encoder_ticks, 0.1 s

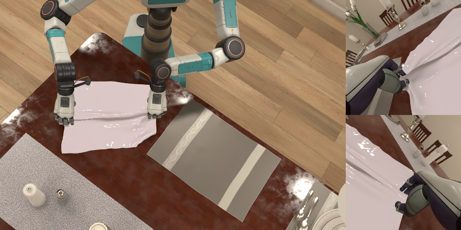R joints 8 54 4 103 42 -67 21, 509 -456 15, 0 -1 -100, 98 -19 1, 29, tips 15 25 122, 21 70 123, 4 69 123, -13 69 120, -28 72 108. L joints 71 8 -79 92 31 -84 69, 546 -130 52, 0 0 -100, -98 19 0, 0, tips 18 -45 121, 21 -60 122, 4 -50 124, -12 -49 119, -28 -52 107. Torso joints 321. Camera 1191 -333 1557, -38 18 -91, 17 98 12
2138,2662,2088,3225,2530,1283,2287,29,15,25,122,21,70,123,4,69,123,-13,69,120,-28,72,108,2860,2134,1147,3096,2400,1091,2835,0,18,-45,121,21,-60,122,4,-50,124,-12,-49,119,-28,-52,107,321

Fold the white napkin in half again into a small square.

2148,2659,2081,3215,2529,1285,2283,20,15,29,122,21,65,123,4,63,123,-13,63,120,-28,65,108,2860,2134,1147,3095,2400,1091,2834,0,16,-54,118,21,-58,122,5,-44,122,-12,-49,119,-28,-52,107,320
